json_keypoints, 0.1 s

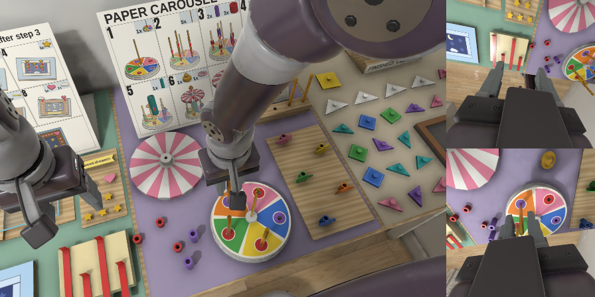R 388 22 911, 0 0 -100, 0 -100 0, 26. L 380 275 1023, 0 -1 -100, 0 -100 1, 60. Base. Camera 149 109 1469, 49 -16 -86, -31 -95 0
{"right": {"points": [388.7, 22.1, 1031.3, 388.1, 44.7, 911.2, 388.1, -1.1, 911.3]}, "left": {"points": [379.9, 275.2, 1143.3, 380.0, 234.6, 1023.5, 380.0, 314.5, 1023.1]}, "base": [0.0, 0.0, 0.000]}

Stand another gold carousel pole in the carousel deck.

{"right": {"points": [388.7, 22.0, 1031.2, 388.2, 44.8, 911.2, 388.2, -1.1, 911.2]}, "left": {"points": [379.9, 275.2, 1143.2, 380.0, 234.6, 1023.5, 380.0, 314.5, 1023.0]}, "base": [0.1, 0.0, 0.000]}
